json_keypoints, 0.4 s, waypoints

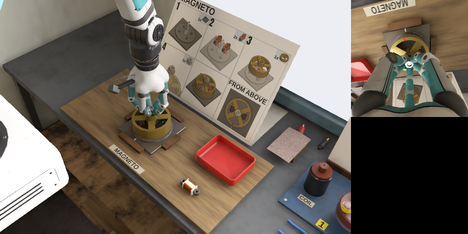R 518 117 98, 0 0 -100, 90 44 0, 15, tips 0 -15 146, 14 -5 146, 9 12 146, -9 13 146, -16 -5 147. Camera 40 -462 817, 49 50 -71, 70 -71 -1
{"arm": {"points": [518.0, 116.2, 218.0, 502.1, 108.9, 97.9, 533.7, 124.3, 98.0], "thumb": [0.0, -15.5, 146.5], "index": [14.4, -4.8, 145.7], "middle": [9.3, 12.2, 145.7], "ring": [-8.9, 13.2, 146.4], "little": [-15.8, -5.1, 146.7]}}

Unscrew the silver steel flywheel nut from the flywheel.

{"arm": {"points": [518.8, 116.0, 219.1, 514.5, 106.5, 99.1, 521.8, 125.8, 99.1], "thumb": [0.0, -6.6, 141.6], "index": [5.4, -3.8, 141.7], "middle": [2.9, 4.5, 140.7], "ring": [-2.5, 1.3, 138.7], "little": [-1.8, 0.9, 138.7]}}
